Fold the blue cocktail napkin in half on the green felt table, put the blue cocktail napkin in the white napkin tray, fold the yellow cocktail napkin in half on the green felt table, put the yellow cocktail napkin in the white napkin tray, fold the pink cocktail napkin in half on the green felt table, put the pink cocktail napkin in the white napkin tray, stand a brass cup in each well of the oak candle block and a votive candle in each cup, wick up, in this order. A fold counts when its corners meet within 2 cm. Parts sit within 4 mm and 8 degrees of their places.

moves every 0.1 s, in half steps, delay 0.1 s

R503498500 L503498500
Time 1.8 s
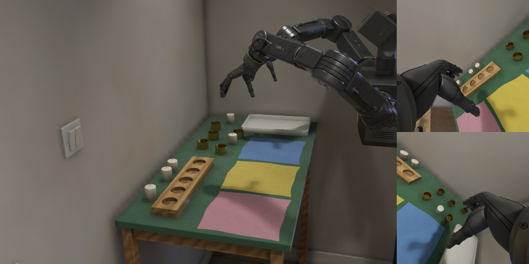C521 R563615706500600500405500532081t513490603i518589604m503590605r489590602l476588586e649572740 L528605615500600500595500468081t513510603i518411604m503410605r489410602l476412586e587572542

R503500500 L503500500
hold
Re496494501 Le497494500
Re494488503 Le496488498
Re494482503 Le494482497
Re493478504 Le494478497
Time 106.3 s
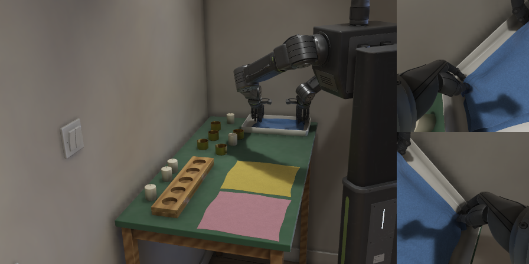C521 R615684763500600503513497599000t514539604i519548606m506546607r490539602l477540592e673596733 L568684773501600504468504405000t517461604i518449605m503460606r489461602l477460592e543608684

R501506499 L502506496
R501508499500498500500 L502506496
R500508497 L502508496
R501496499500500500500 L503498497
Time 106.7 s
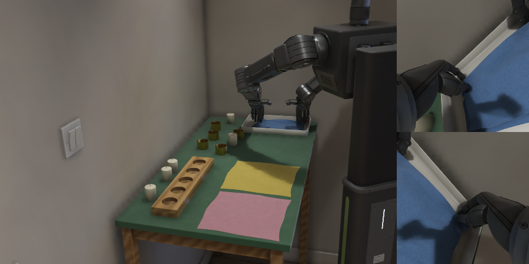C521 R615685763500600503512497599000t514539604i519548606m506546607r490539602l477540592e673597733 L568685773501600504468504405000t517461604i518449605m503460606r489461602l477460592e543609684

R501496499
hold
hold
L502498496
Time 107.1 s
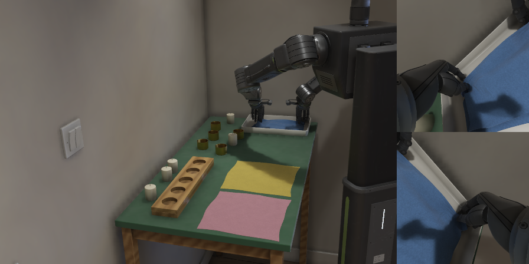C521 R615685763500600503512497599000t514539604i519548606m506546607r490539602l477540592e673597733 L568685773501600504468504405000t517461604i518449605m503460606r489461602l477460592e543609684

hold
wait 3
R501500499501500499500
R501502499
L502500496
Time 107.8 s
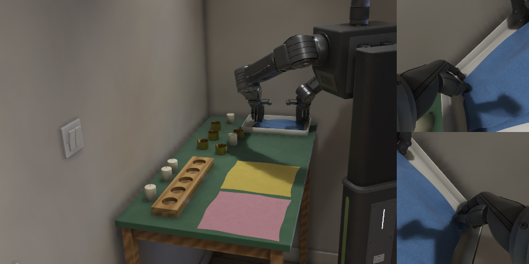C521 R615685763500600503512497599000t514539604i519548606m506546607r490539602l477540592e673597733 L568685773501600504468504405000t517461604i518449605m503460606r489461602l477460592e543609684

hold
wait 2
R500500497t502526485i498483492m498489494r499502501l499502500 Lt500476486i498515494m502508495r500499501l499498500
R499500496t500508495i498495497m498498497r499510502l498508501 L499500499t498493495i499506497m501495499r499490501l498491501
R496500493t499487500i498508499m498509499r499518501l499518501 Lt496513501i500495500m500482501r499482501l498483501
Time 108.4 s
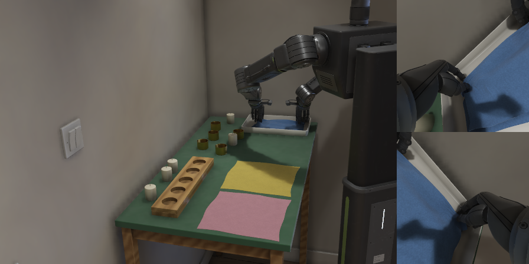C521 R615685763501600504512496599000t515540604i521548606m505546607r489540602l477541592e673597733 L568685772501600504468504405000t517461603i517448605m502461606r489460602l477459592e543609684

R496500493t498479501i497513500m498515500r500521501l501518500 Lt496521501i501492500m501479501r499482500l500480500
R496498493t498476501i498513500m499515500r501513499l501512499 L500498500t496523502i500490501m502484499r501488500l501487499
R495498491i499507500m499508499l501506499 L500496500t498513500i500494500m501493498r501494499
R495500491t499489499m500502499l500504500 L497496500t499504500i500498500l501497499
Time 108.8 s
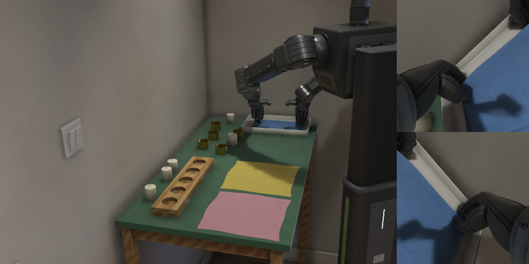C521 R614685762501600504512496599027t513521605i518561605m503561606r489560603l477560592e672597733 L568685773501600504468504405028t513481604i518440606m503440606r489441603l476439592e544609684

R495500491t500494499i500499500m500499500 Ll501498500
R496500493l500501500 L499498499
R495500491 L499500499
R495500491t501500501 L500500500
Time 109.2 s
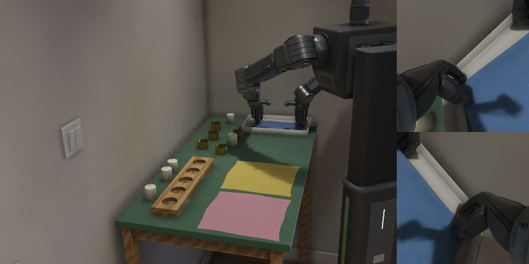C521 R613685761501600504512496599034t512514603i517561605m503561605r490561602l477563592e671598732 L567685773501600504468504405031t512482604i518439605m503439605r489439602l477437592e544609684

R495500491t501501501 L500500500
R495500491t501502501 L499500499
R495500491t501502501 L497500500t501500500
Rt501502501
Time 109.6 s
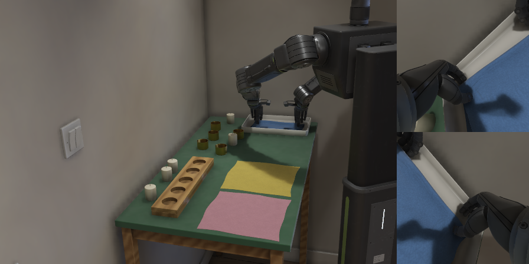C521 R612685760501600504512496599032t512516604i517560605m503561605r490561602l477563592e670598732 L566685774501600504468504405031t512482604i518439605m503439605r489439602l477437592e545610685

hold
Rt501501500
R500502497
Lt499499501
hold
R500500500 L500498497
R500490500 L500490497
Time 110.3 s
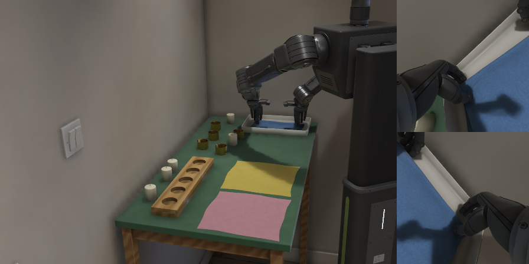C521 R611685759501600503512496599030t512518604i517560605m503561605r490561602l477563592e670598732 L566685774501600503468504405031t513482605i518439605m503439605r489439602l477437592e545610685

R499476499t502500500 L500478497
R499460496t501500500 L500458494t499500499
R498452489499500501500 L499440487500500500500
R490456471t499500500 L494436476497500500500
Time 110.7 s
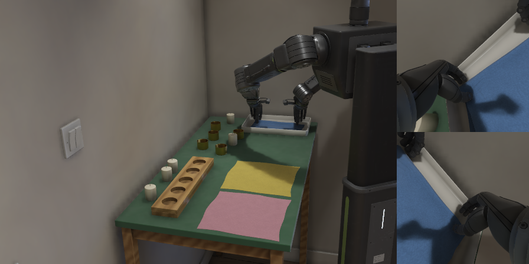C521 R611682759501600504512496599030t514518604i517560605m503561605r490561602l477563592e671596733 L566683774501600503468503405030t513481605i518439605m503439605r489439602l477437592e543608684

R479466457496502501500e484486501 L487442463t500501500
R471478448496504501500e472494496 L483456458494500500500
R471488448e471496495 L481468458
R475494452497504500500e469500493 L483480464
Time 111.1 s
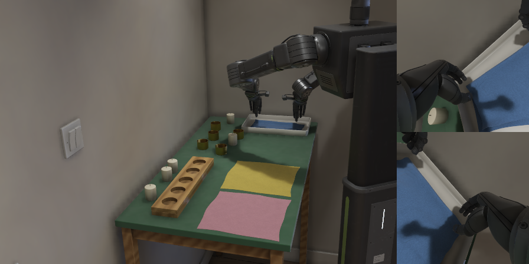C521 R608676754500600502513498599030t513518604i517560605m503561605r490561602l477563592e670593733 L564673769501600502468502405031t512482604i518439605m503439605r489439602l477437592e534603680

R483496464497504500500e473496495 L489486470497502500500
R490498477497502500500e480496496
hold
hold
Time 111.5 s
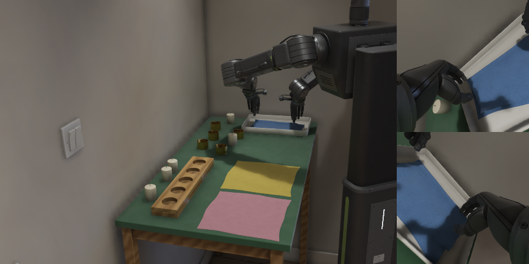C521 R604676747500600500515500599030t513518604i517560605m503561605r490561602l477563592e666593733 L561671764501600501467501405031t512482604i518439605m503439605r489439602l477437592e530601676

hold
hold
R503496492500498500500t500494500i500506500m500506500r500506500l500506500
R504494483499494501500t500489500i500511500m500511500r500511500l500511500
R505490473499490501500t500484500i500516500m500515500r500513500l500515498
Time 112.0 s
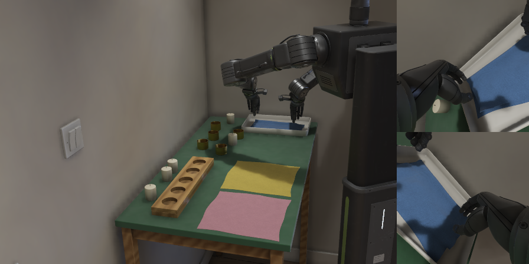C521 R604676747500600500515500599032t513517604i517562605m503562606r490562602l477564592e665593733 L561671764501600500467500406031t512482604i518439605m503439605r489439602l477437592e529601676

R506488468497488500500t500482500i500517500m500517500r500515500l500515496
R507488463497486500500t500483499i500515500m500518500r500515500l500514495
R507488463497484500500t500487498i500510499m500514499r500515500l500510496
R506490465496484501500i500507499
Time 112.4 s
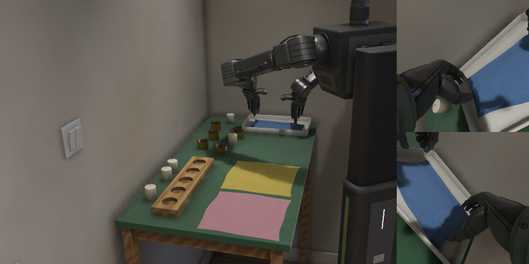C521 R605674742500600499509501600073t513497605i517583606m503582606r490580603l476583588e667592733 L561671764501600500467500406031t512482604i518439605m503439605r489439602l477437592e529601676

R507490466494484500500
R507492469494486500500e503488503
R507494472494486500500t500499500
R507498475494484500500
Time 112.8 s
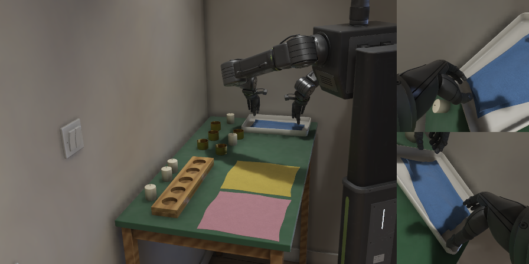C521 R605673737500600496500504600081t513490603i517589604m503590605r490590603l476588586e668590734 L561671764501600500467500406031t512482604i518439605m503439605r489439602l477437592e529601676

R508500476494484500500
R508500476494484500500
R508500479494486500500
R508502479494486500500
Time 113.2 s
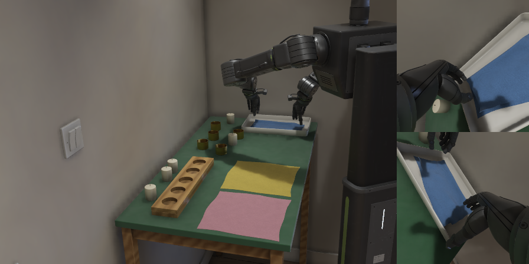C521 R606673733500600493491507599081t512489603i517589604m503590605r490590603l476588586e670589735 L561671764501600500467500406031t512482604i518439605m503439605r489439602l477437592e530601676

R508504482494486500500
R508504485494486500500
R508504488496488498500
R507504490496490498500
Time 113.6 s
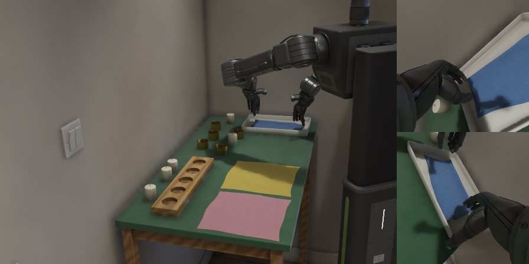C521 R607673730501600490483510598081t512489603i517589604m503590605r490590603l476588586e671589735 L561671764501600500467500406031t512482604i518439605m503439605r489439602l477437592e530601676

R505504493497492500500
hold
hold
hold
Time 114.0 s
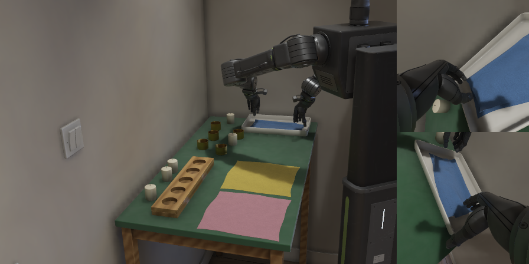C521 R608674728502599488478512597081t512489603i517589604m503590605r490590603l476588586e672589735 L561671764501600500467500406031t512482604i518439605m503439605r489439602l477437592e530601676

hold
R503506497
R503512497
R502522496
R502528496
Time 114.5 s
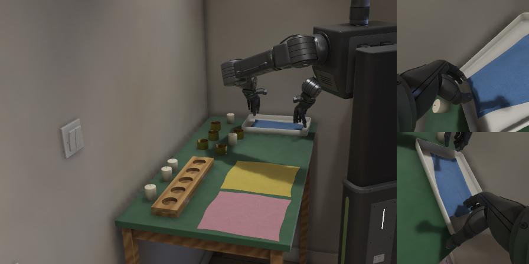C521 R608675728502599488478512597081t512489603i517589604m503590605r490590603l476588586e672589735 L561671764501600500467500406031t512482604i518439605m503439605r489439602l477437592e530601676

R503532494499498499500e490514495
R503530494
R502524496
R502518496
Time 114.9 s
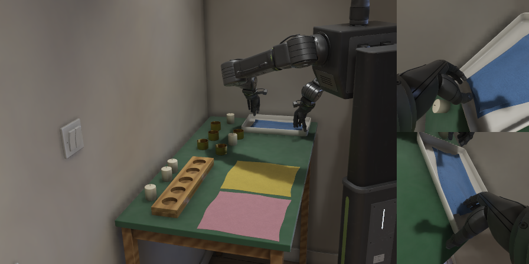C521 R608680728503599488477513597081t512489603i517589604m503590605r490590603l476588586e671592734 L561671764501600500467500406031t512482604i518439605m503439605r489439602l477437592e529601676

hold
hold
R501502499
R501500499
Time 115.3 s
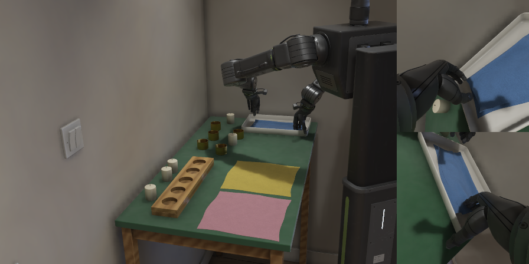C521 R608682728503599488477513596081t512489603i517589604m503590605r490590603l476588586e671593734 L561671764501600500467500406031t512482604i518439605m503439605r489439602l477437592e529601676

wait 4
R501502499
R501504499
R501506499
R501506499
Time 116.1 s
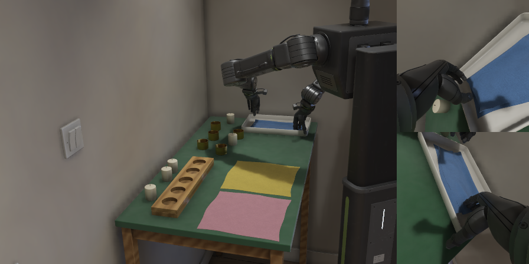C521 R608683728503599488477513596081t512489603i517589604m503590605r490590603l476588586e670594733 L561671764501600500467500406031t512482604i518439605m503439605r489439602l477437592e529601676

R501506499501502501500
R501506499e510518496
R503506500e514524495
R503506500e514524495
